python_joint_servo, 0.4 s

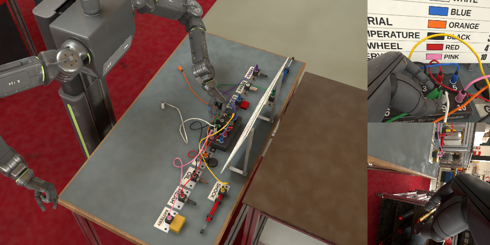R joints 50 122 -130 112 -107 -42 123, 156 -555 123, 44 -55 -71, 78 62 0, 12, tips 13 22 105, 13 57 105, 6 36 62, -8 34 56, -18 33 50. L joints 37 50 -71 109 17 -34 107, 495 91 94, 9 -70 -71, -98 -20 8, 10, tips 12 -24 105, 13 -55 105, 6 -37 63, -8 -34 56, -18 -33 50. Torso joints 761. Base. Camera 900 -897 1381, -31 55 -78, 89 46 -3
right.servo_j([0.869, 2.121, -2.267, 1.963, -1.862, -0.732, 2.152])
right.gripper.move(0.012)
right.move_thumb(0.013, 0.022, 0.105)
right.move_index(0.013, 0.057, 0.105)
right.move_middle(0.006, 0.036, 0.062)
right.move_ring(-0.008, 0.034, 0.056)
right.move_little(-0.018, 0.033, 0.050)
left.servo_j([0.641, 0.867, -1.239, 1.894, 0.290, -0.592, 1.871])
left.gripper.move(0.010)
left.move_thumb(0.012, -0.024, 0.105)
left.move_index(0.013, -0.055, 0.105)
left.move_middle(0.006, -0.037, 0.063)
left.move_ring(-0.008, -0.034, 0.056)
left.move_little(-0.018, -0.033, 0.050)
torso.move(0.761)
base.move(0.000, 0.000, 0.000)

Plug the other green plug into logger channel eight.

right.servo_j([0.867, 2.123, -2.263, 1.965, -1.864, -0.731, 2.154])
right.move_middle(0.005, 0.037, 0.062)
right.move_ring(-0.008, 0.034, 0.055)
left.servo_j([0.927, 0.806, -1.453, 1.871, 0.538, -0.821, 1.595])
left.gripper.move(0.009)
left.move_ring(-0.008, -0.034, 0.055)
left.move_little(-0.018, -0.033, 0.049)
torso.move(0.760)
